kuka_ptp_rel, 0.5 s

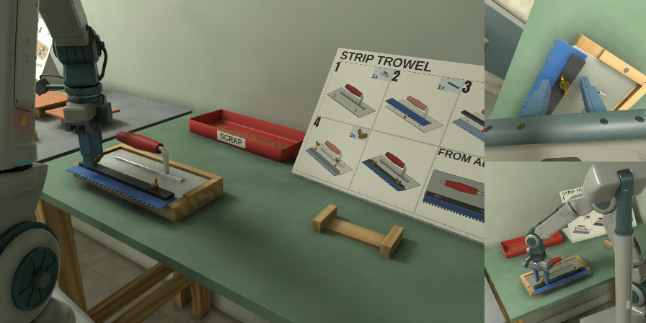R joints -27 15 22 114 -7 52 102, 357 310 62, 0 0 -100, 76 65 0, 42. Torso joints 381. Base. Camera -32 -436 396, 69 60 -40, 66 -75 1

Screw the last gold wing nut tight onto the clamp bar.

PTP_REL {A1 8.46, A2 1.43, A3 10.00, A4 -0.32, A5 -3.67, A6 0.60, A7 -58.08}
